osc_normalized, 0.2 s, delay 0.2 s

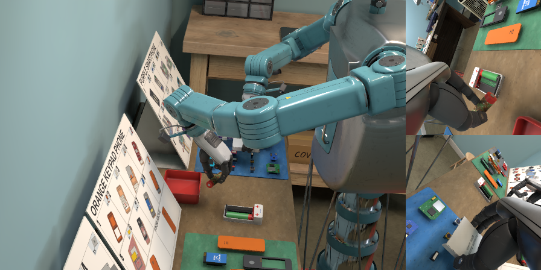R 316 -127 70, 14 -1 -99, 5 100 0, 53, tips 15 13 124, 21 81 125, 4 81 125. L 409 105 86, -8 -25 -96, 87 -49 5, 6, tips 14 -30 125, 16 -58 125, 7 -44 67. Base. Camera 478 1565 961, -2 -89 -46, -100 -2 6

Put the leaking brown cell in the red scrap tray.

[0.000, 0.000, 0.000, 0.000, 0.000, 0.000, 0.19, 0.000, 0.000, 0.000, 0.000, 0.000, 0.000, 0.000, 0.000, 0.000, 0.029, -0.016, 0.010, 0.009, 0.009, -0.222, 1.00, 0.000, 0.000, 0.000, 0.000, 0.000, 0.000, 0.000, 0.000, 0.000, 0.000, 0.000, 0.000]
